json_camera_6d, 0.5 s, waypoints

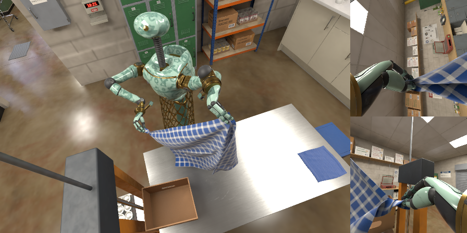R -185 82 978, 48 88 -5, -59 28 -76, 0, tips 11 34 105, 18 42 105, 3 38 105. L 165 8 519, 64 76 -14, 52 -29 80, 0, tips 13 -34 105, 19 -43 106, 3 -38 105. Camera 1122, -11 -55 -83
{"right": {"position": [-0.185, 0.082, 0.978], "rotation": [0.648, -0.393, -0.652, -0.593, 0.276, -0.756], "gripper": 0.000, "thumb": [0.011, 0.034, 0.105], "index": [0.018, 0.042, 0.105], "middle": [0.003, 0.038, 0.105]}, "left": {"position": [0.165, 0.008, 0.519], "rotation": [-0.568, 0.583, 0.581, 0.521, -0.292, 0.802], "gripper": 0.000, "thumb": [0.013, -0.034, 0.105], "index": [0.019, -0.043, 0.106], "middle": [0.003, -0.038, 0.105]}}

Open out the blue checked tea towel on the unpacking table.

{"right": {"position": [-0.156, 0.096, 1.056], "rotation": [0.411, -0.415, -0.812, -0.670, 0.466, -0.578], "gripper": 0.000, "thumb": [0.015, 0.058, 0.094], "index": [0.016, 0.025, 0.097], "middle": [0.004, 0.031, 0.101]}, "left": {"position": [0.057, -0.042, 0.532], "rotation": [-0.319, 0.561, 0.764, 0.642, -0.465, 0.610], "gripper": 0.000, "thumb": [0.015, -0.058, 0.095], "index": [0.016, -0.026, 0.098], "middle": [0.004, -0.031, 0.101]}}
